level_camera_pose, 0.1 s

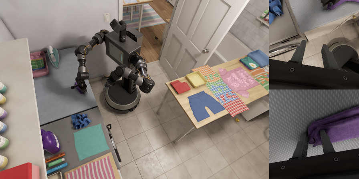R -410 1383 874, -6 100 7, -60 -9 80, 30. L -162 1167 802, -50 87 -1, 14 9 99, 38. Base. Camera 2238, 8 83 56, 100 -9 0
R398846468494600507440491580030 L459792450450587499514509599038 B500500500

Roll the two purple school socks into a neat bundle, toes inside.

R397846469494600508440490580025
